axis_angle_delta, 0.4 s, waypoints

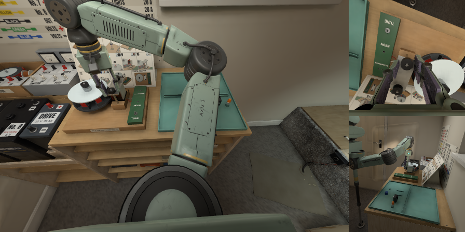R 640 229 148, 0 0 -100, -30 95 0, 37. Base. Head -3 52. Camera 231 -4 467, 62 -4 -78, -6 -100 0

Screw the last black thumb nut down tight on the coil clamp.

position: 0.0 -0.2 0.0; rotation: 0.00 0.00 1.00 54.7
base: 0.0 0.1 0.0
head: 0.2 -0.1
